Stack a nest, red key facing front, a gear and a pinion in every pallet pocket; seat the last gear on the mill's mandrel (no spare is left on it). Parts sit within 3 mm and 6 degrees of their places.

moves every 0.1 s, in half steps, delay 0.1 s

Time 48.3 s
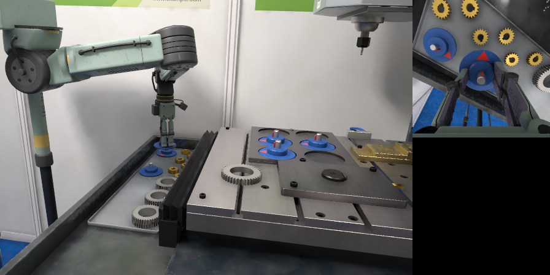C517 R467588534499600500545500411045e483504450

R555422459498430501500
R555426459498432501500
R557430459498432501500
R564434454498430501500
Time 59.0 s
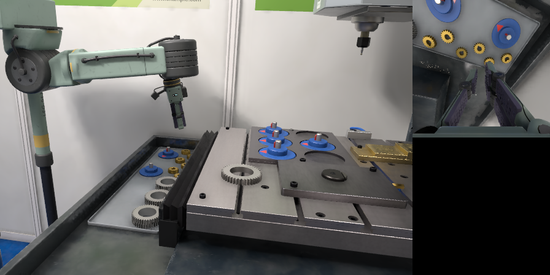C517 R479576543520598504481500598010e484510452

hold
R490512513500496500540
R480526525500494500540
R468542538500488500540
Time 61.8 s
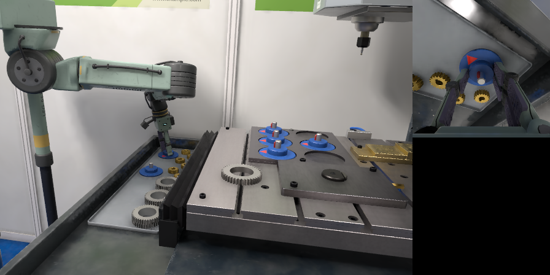C517 R465608560518598507465500593046e483526472

hold
hold
R500478500e502496493
R503450497
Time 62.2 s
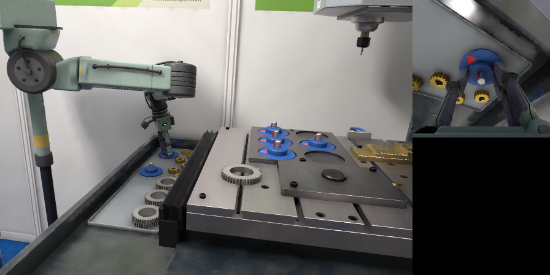C517 R465607560518598507465500593045e483526472

R517426478500504500500
R531418458498508501500
R543414445500512500500
R547416439500516500500
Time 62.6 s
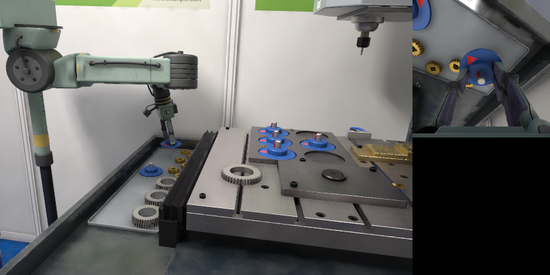C517 R470592554518598507468500595045e484519466

R549422434500518500500
R554422430499522498500
R554426430497522499500e491466426
R554430430497522499500
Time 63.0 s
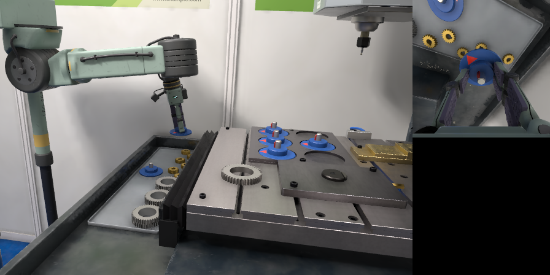C517 R482573538520598504483499599045e483508446

R557434426499522498500
R558436424499522498500
R558440422499524498500
R560442421499524498500
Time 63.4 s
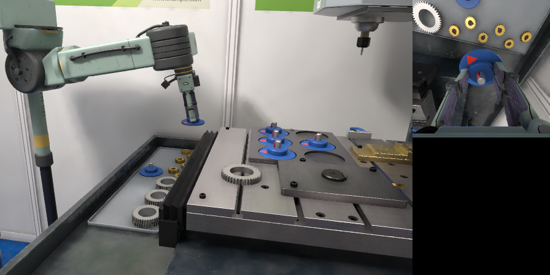C517 R494560522522598501500499600045e479501431

R560448417499522498500
R559452415499522498500
R560458412499522498500
R562462412497522499500
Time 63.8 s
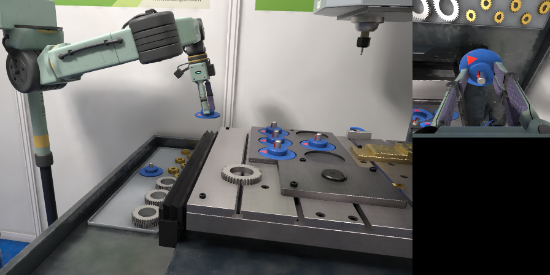C517 R507549504522597497516499599045e473497418

R560468412497522499500
R562472412499522498500
R563478409499522498500
R563482407499522498500
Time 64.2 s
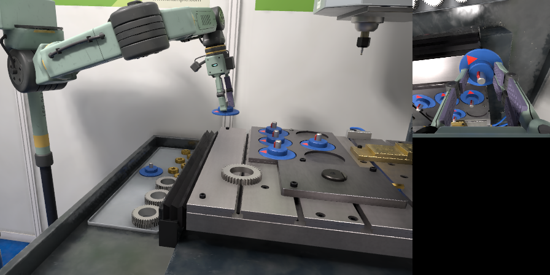C517 R519544488522597494530499595045e469495411

R563488403499522498500
R560492406499522498500
R560496406497522497500e488508479
R563498403497522497500
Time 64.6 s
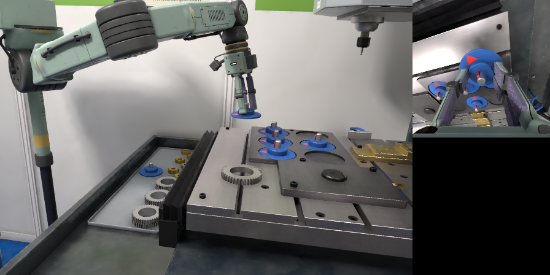C517 R532541468521597490545499589045e464495404

R562500405499522498500
R562500405499522498500
R560500406499522496500
R562500405499522496500
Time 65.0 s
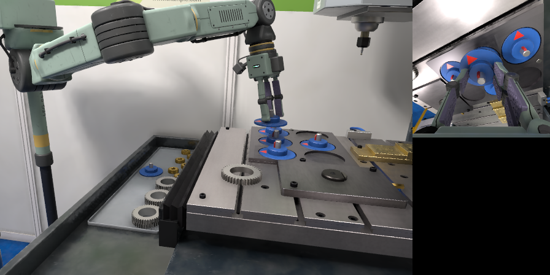C517 R545541447520597486559500581045e463497401

R563502407497520497500
R567508412497520499500
R573522429499516498500
R575534450499510496500
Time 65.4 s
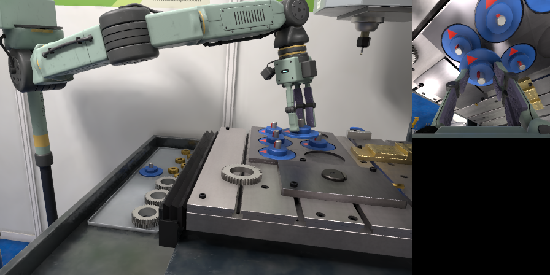C517 R561543426518597483571500570045e467499406

R564536471497506497500
R547530488
R525516499
R510506503499500498500
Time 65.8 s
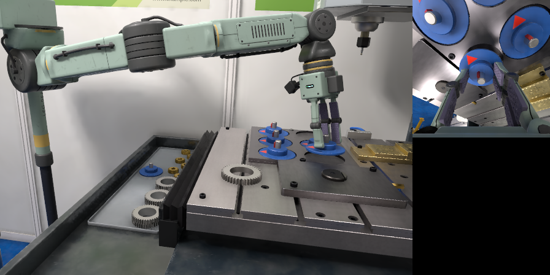C517 R571549422518597481573500568045e472503414

hold
hold
hold
hold
hold
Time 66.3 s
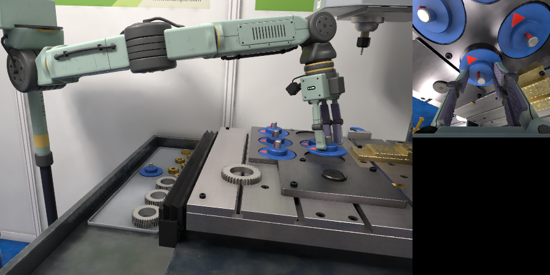C517 R572550422518596481573500568045e473503415

R501500502
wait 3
R500506500
R498514501
R497518499
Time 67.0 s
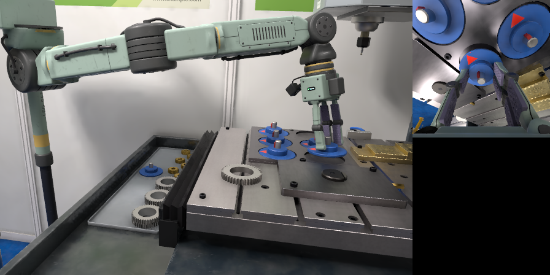C517 R572551423518596481573500568045e473504414

R499514498
R498510501
R496508506
R497506503503500503500
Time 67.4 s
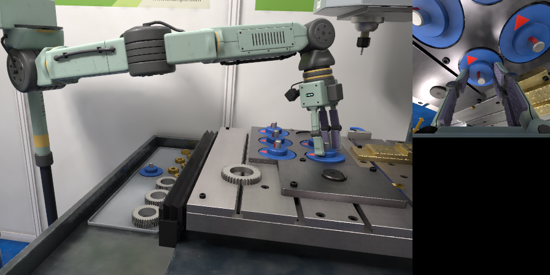C517 R571554423518596481573500568045e473505414

R500506500507500506500
R502506499509500507500
R502506499507500506500
hold
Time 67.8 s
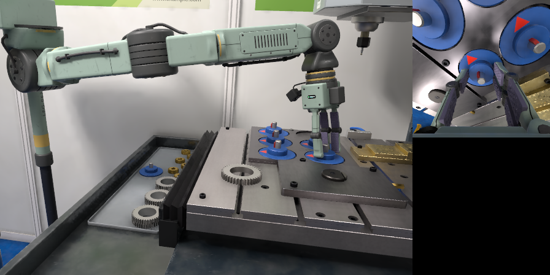C517 R571555422514598486574499568045e474506415

hold
hold
R500504500500500500514
hold
hold
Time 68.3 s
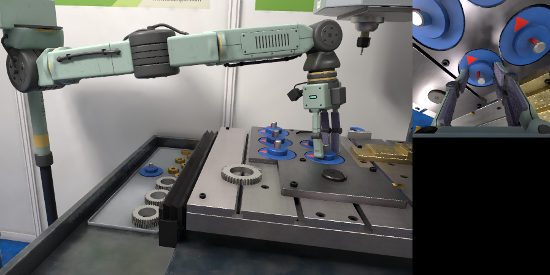C517 R571555422514598486573500568045e475506417

hold
hold
hold
hold
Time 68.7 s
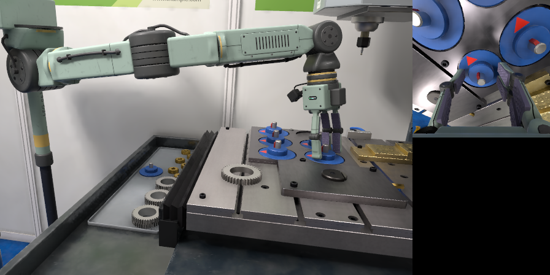C517 R571555423514598486573500568059e475506417

hold
hold
hold
R499498498
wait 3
R500478500
